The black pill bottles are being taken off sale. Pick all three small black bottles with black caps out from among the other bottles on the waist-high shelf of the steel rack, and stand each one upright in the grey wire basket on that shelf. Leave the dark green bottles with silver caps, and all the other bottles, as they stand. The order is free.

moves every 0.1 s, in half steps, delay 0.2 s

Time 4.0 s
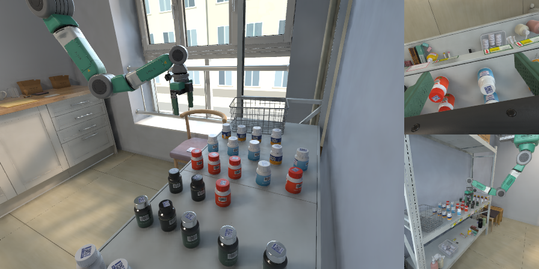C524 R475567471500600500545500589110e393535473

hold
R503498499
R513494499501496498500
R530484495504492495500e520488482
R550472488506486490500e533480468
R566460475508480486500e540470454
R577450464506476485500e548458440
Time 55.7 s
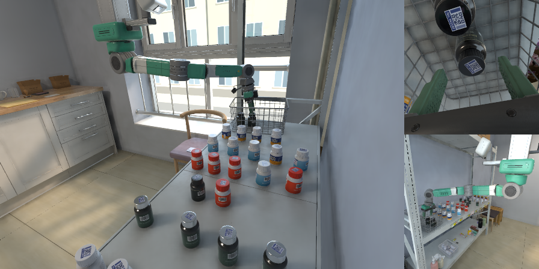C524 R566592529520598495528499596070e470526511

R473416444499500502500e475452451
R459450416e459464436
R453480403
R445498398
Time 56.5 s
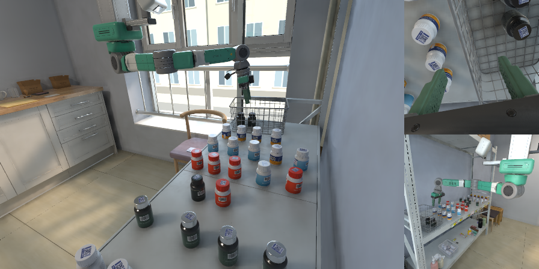C524 R553570503520598494528500596070e456516490

R445502398
R446500398e444496458
R449500397e445492460
R447500396e446496467
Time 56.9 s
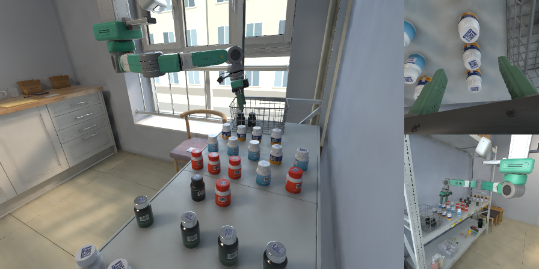C524 R542571483520598494528500596070e444517479

R449500397e453502472
R447508396e451506476
R446518400e457510478
R447536407
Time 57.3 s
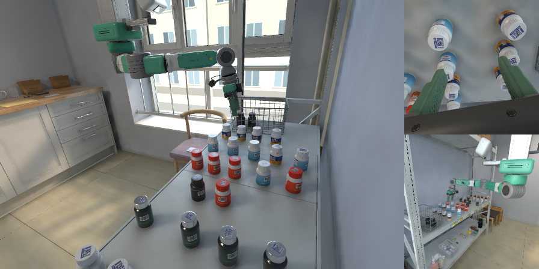C524 R531571462520598494528500596070e434516472

R451548409
R454554410
R457552414
R464544429e490518498
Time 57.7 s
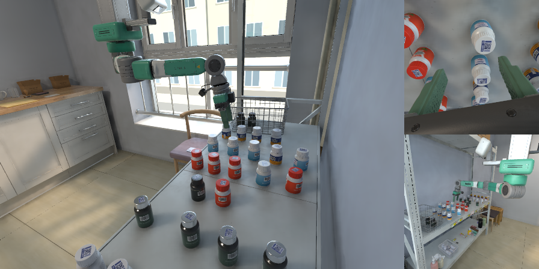C524 R521577442519598495528499596070e426520468

R475532451e494510500
R488516476
R495508491
hold
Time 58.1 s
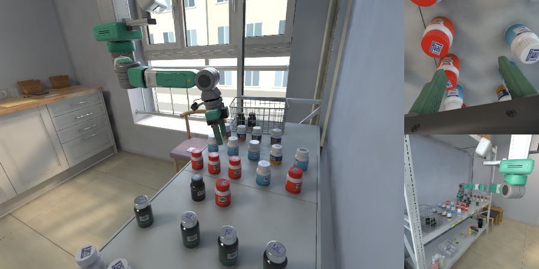C524 R514586428520598495528499596070e424525468

R500500500498500499500
hold
hold
hold
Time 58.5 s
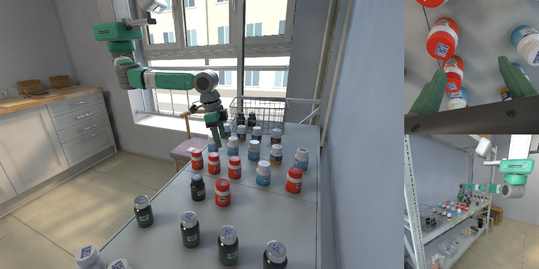C524 R513587426520598494528500596070e424525468

B500496500
B500486500
B499472500
B499457500
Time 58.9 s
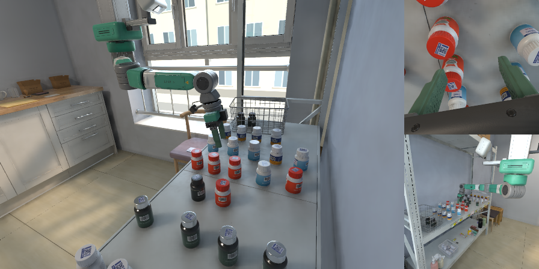C524 R513587426520598494528500596070e423525467

B499446500
B500439500
B500437500
B499439500
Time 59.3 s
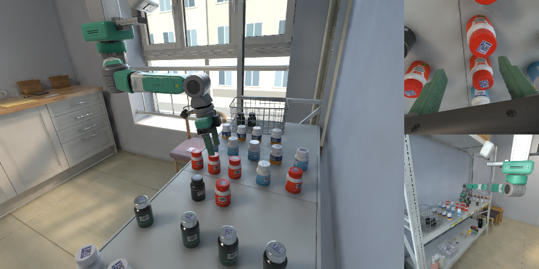C524 R504587410520598494528500596070e416525453

B499445500
B499456501
B499469501
B500484500
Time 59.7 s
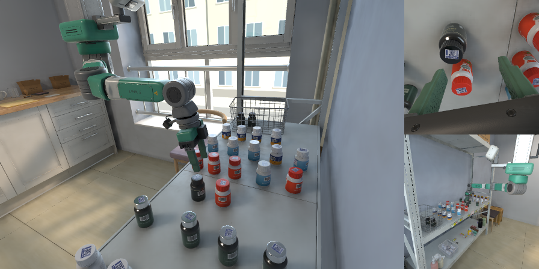C524 R493587388520598494528500596070e405525431

hold
hold
hold
hold
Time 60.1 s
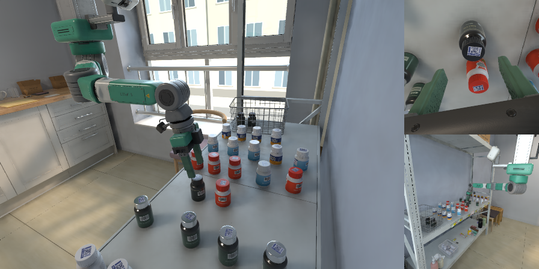C524 R491587383520598494528500596070e401525423

hold
hold
R499518502
R501538503
R503558503
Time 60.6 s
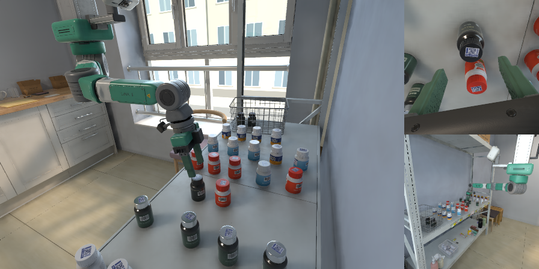C524 R491587383520598494528500596070e401525424

R504564500
R503558499
R500548500
R498534499
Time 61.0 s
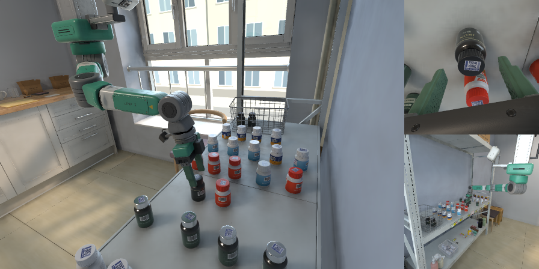C524 R491597383520598494528500596070e402531425

R498524499
R500512500
hold
hold
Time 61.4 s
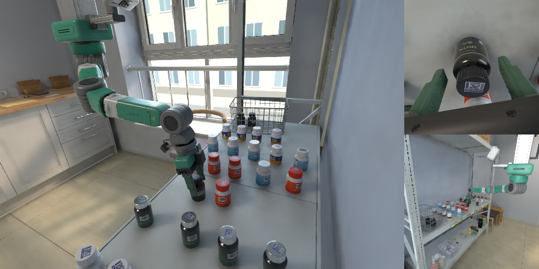C524 R491605383520598494528500596070e403535426

R500500500
hold
R500500500500500500472
hold
hold
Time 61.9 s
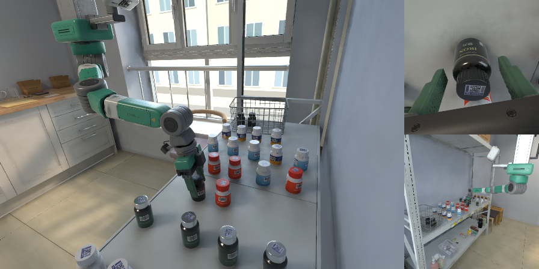C524 R491605383520598494528500596070e404535427

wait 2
R500500500500500500496
R500494500
R500480500e498484495
R500460500e490472492
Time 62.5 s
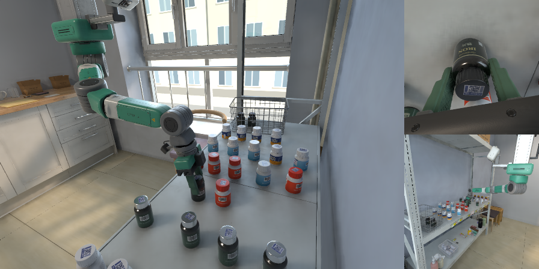C524 R491605383520598494528500596046e404535427

R498438499
R497418501
R501400503
R505390504
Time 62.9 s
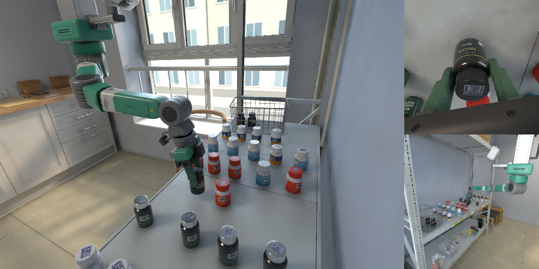C524 R491596383520598494528501596046e402531425

R507390505502500501500e501440498
R517398518
R535412536
R554436559
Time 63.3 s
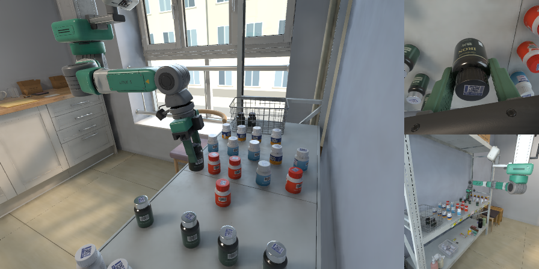C524 R492574384520598494528500596046e401521423

R566462572
R572484579e553486528
R575494580e557490534
R577498581501500498500e565494537
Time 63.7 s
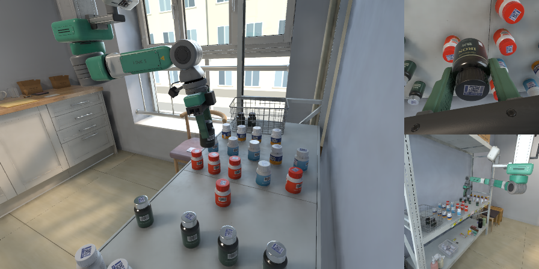C524 R503563396520598494528500596046e408513426

R578502584e563498543
R578502584
R576500583
R566496572
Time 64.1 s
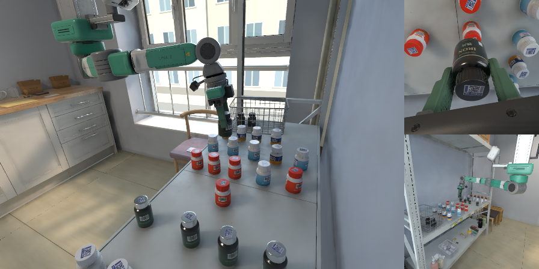C524 R518563413520598495528499596046e421512434

R549496555
R530498532
hold
R503498503
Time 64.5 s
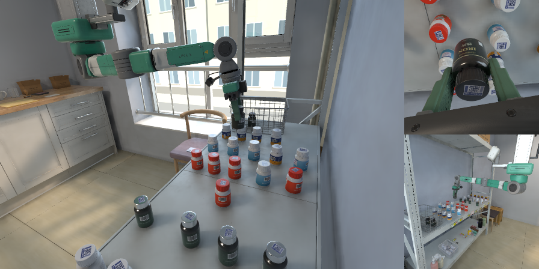C524 R530562426520598495528499596046e433512445

hold
R500500500
hold
hold
hold
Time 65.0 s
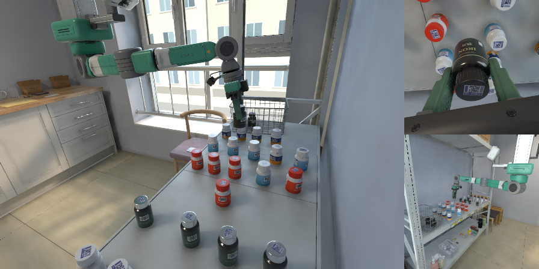C524 R531562427520598495528499596046e434512447

R502500501
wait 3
B500501500
B500505500
B500513500
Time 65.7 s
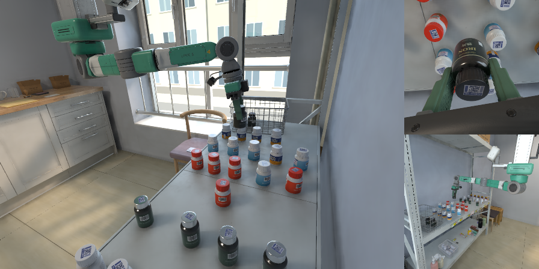C524 R531562427520598495528499596046e435512447

B500523500
B500533500
B501542500
B501550501
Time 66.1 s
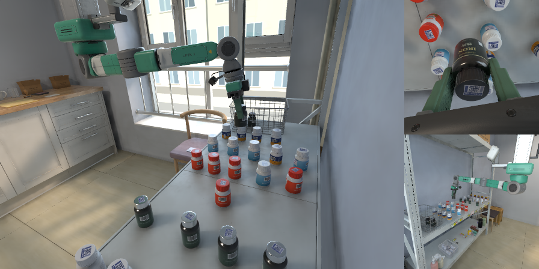C524 R533562431520598495528499596046e437512451

B501557501
B501563501
B501568500
B501571500
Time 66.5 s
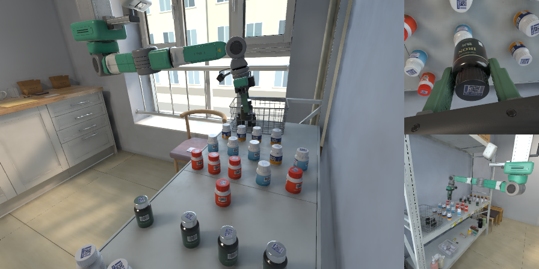C524 R542562449520598495528499596046e446512468

B501574500
B501574501
B501572501
B501571501
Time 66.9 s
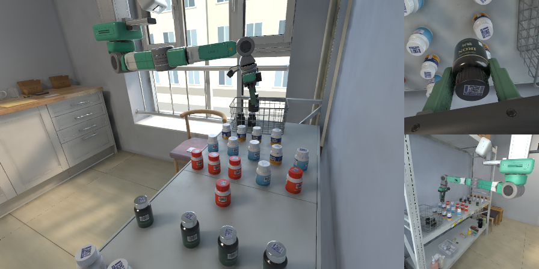C524 R556562475520598495528499596046e459512494

B501568500
B501564500
B501558500
B501550501
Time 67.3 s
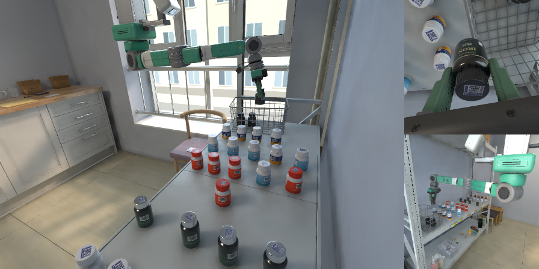C524 R569562501520598495528499596046e472512520

B501542501
B501534500
B500524500
B500515500
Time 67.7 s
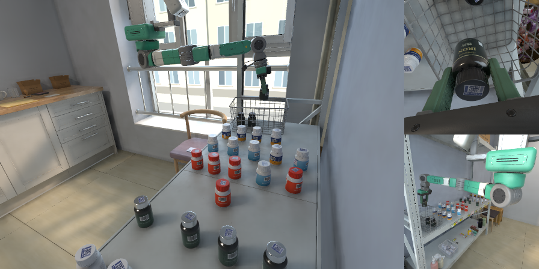C524 R579562520520598495528499596046e482512539

hold
hold
hold
hold
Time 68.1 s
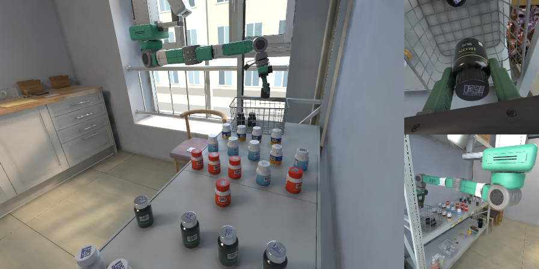C524 R582562527520598495528499596046e486512546

hold
R499520493
R497544486
R499576487499502502500
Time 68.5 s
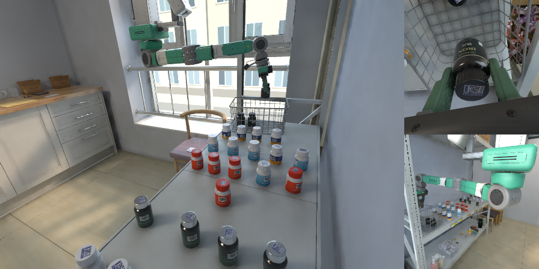C524 R582562526520598495528499596046e485512545

R500596494
R503606499498500499500
R498602499
R498592499e504540506
